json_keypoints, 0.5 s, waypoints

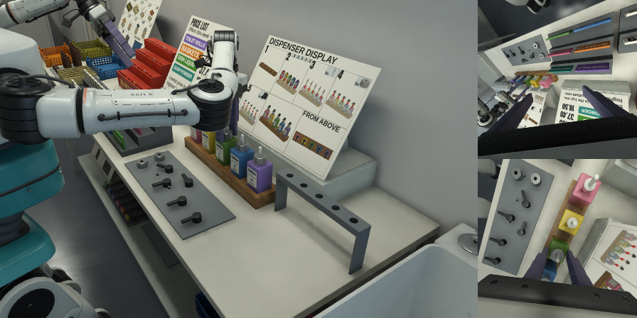R 551 -234 943, 0 0 -100, 100 -2 0, 46. L 540 174 1090, 21 -60 -77, 41 77 -48, 128. Base. Camera -177 -895 1445, 66 55 -51, 64 -77 0
{"right": {"points": [551.2, -233.5, 1062.9, 518.0, -232.8, 943.0, 584.1, -234.3, 942.9]}, "left": {"points": [514.2, 245.2, 1183.1, 570.3, 230.9, 1054.6, 509.0, 116.5, 1125.8]}, "base": [0.0, 0.0, 0.000]}

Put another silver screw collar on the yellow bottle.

{"right": {"points": [545.4, -226.3, 1110.3, 512.3, -226.5, 990.3, 578.5, -225.9, 990.3]}, "base": [-0.1, 0.1, 0.000]}
